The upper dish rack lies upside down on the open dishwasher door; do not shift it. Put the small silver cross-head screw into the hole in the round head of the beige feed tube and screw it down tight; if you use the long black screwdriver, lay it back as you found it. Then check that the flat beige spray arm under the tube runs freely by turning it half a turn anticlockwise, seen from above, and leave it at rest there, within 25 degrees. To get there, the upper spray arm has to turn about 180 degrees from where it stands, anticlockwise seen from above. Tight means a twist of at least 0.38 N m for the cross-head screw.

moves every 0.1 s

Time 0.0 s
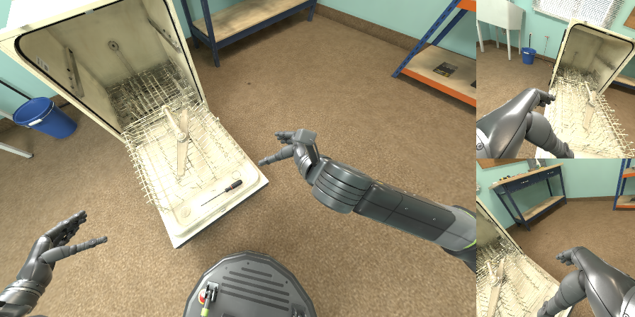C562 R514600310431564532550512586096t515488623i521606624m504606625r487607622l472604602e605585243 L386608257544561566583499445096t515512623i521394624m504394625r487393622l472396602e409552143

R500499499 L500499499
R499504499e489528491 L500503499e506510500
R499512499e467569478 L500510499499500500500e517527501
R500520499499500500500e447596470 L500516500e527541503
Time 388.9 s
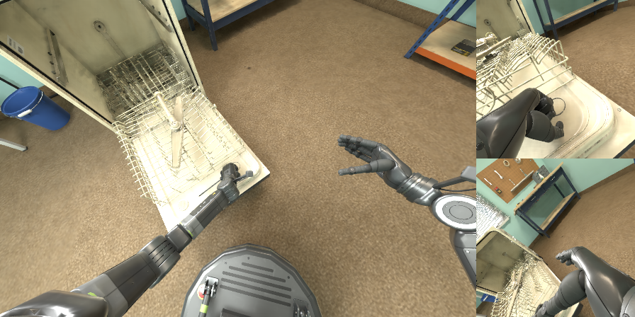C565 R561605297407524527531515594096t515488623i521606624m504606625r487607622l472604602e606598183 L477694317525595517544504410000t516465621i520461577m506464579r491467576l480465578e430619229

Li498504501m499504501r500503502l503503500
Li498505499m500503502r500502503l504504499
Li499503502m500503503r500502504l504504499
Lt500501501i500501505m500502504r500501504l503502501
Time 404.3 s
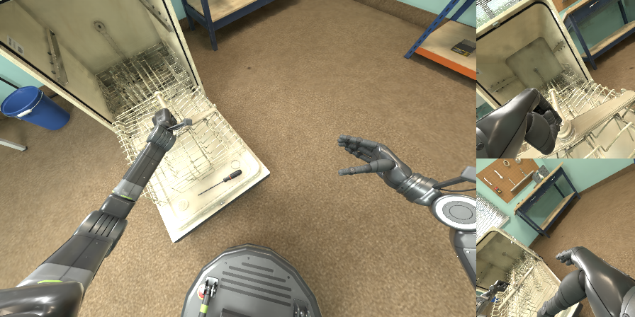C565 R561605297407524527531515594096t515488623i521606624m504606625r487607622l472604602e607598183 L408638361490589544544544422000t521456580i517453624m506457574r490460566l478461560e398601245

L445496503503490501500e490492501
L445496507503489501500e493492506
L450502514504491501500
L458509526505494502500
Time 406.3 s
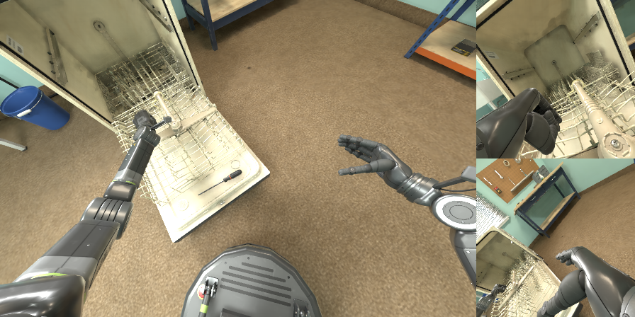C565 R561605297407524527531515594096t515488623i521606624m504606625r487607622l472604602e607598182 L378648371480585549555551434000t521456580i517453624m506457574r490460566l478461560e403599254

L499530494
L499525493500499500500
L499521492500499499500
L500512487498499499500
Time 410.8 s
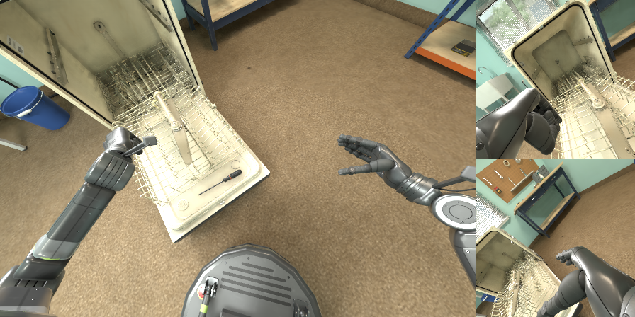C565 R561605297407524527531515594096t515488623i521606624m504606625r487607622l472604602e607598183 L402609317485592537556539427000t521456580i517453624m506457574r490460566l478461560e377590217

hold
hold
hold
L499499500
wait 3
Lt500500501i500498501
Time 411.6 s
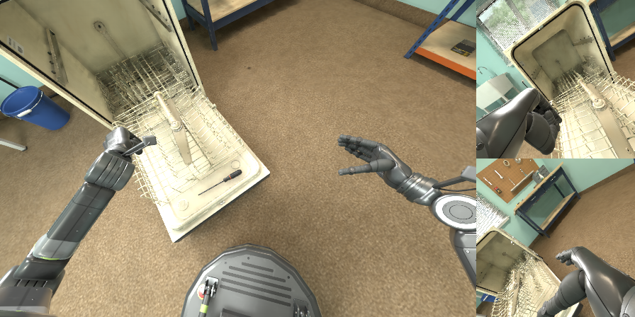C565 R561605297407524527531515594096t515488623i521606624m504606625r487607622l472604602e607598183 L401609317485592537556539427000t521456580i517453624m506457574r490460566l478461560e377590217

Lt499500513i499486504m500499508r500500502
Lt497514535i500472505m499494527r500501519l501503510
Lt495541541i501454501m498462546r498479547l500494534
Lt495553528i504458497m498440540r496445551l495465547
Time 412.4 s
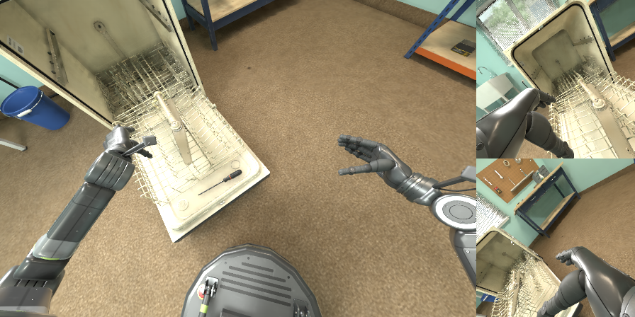C565 R561605297407524527531515594096t515488623i521606624m504606625r487607622l472604602e607598183 L401609317485592537556539427096t515511623i521399626m504394626r488395622l472400605e377590217

Ll500494497
hold
hold
hold
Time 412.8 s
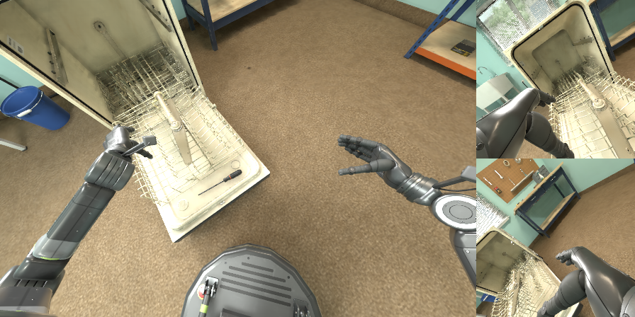C565 R561605297407524527531515594096t515488623i521606624m504606625r487607622l472604602e607598183 L401609317485592537556539427096t515513623i521398626m504394626r488393622l472396602e377590217

hold
hold
hold
hold
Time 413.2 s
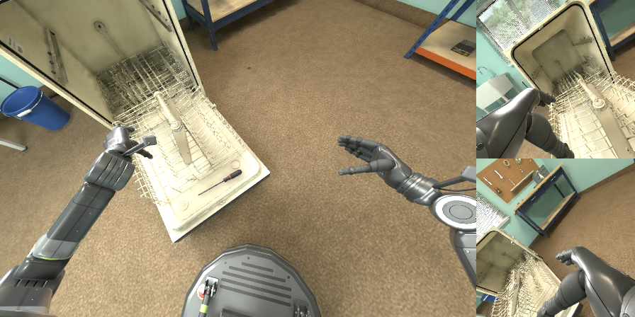C565 R561605297407524527531515594096t515488623i521606624m504606625r487607622l472604602e607598183 L401609317485592537556539427096t515513623i521398626m504394626r488393622l472396602e377590217

done
